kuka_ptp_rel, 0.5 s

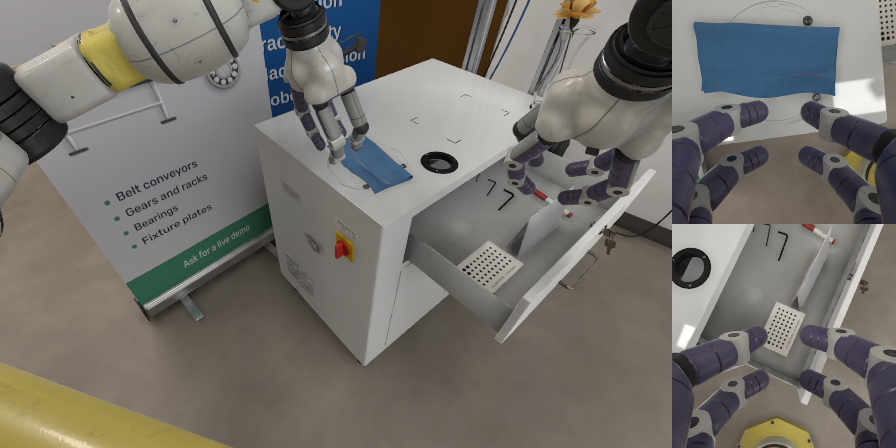R joints 97 35 -78 111 -104 100 -8, 729 -200 1021, 42 -6 -91, -16 -99 -1, 36, tips 29 -31 235, 29 31 235, -29 30 234, -29 -31 235. L joints 88 35 -71 90 -95 93 -79, 817 219 961, 19 -18 -97, -68 -74 0, 36, tips 29 31 234, 29 -30 234, -29 -31 234, -29 31 235. Torso joints 535. Camera 149 23 1402, 67 20 -71, 29 -96 0

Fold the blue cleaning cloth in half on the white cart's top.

R: PTP_REL {A1 -0.03, A2 0.05, A3 0.00, A4 0.01, A5 0.00, A6 -0.04, A7 -0.02}
L: PTP_REL {A1 1.06, A2 -5.99, A3 -2.36, A4 -9.41, A5 -0.53, A6 2.38, A7 -2.74}
L: GRIP(36.2)
